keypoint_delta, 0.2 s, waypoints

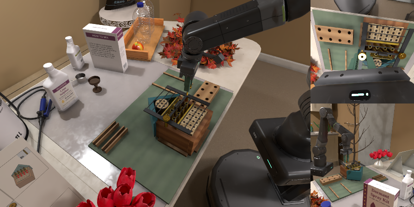R 114 478 543, 0 100 0, -39 0 -92, 24. Camera 671, -2 73 69, 100 2 0

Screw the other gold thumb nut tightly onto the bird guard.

R499517500492501479510501523
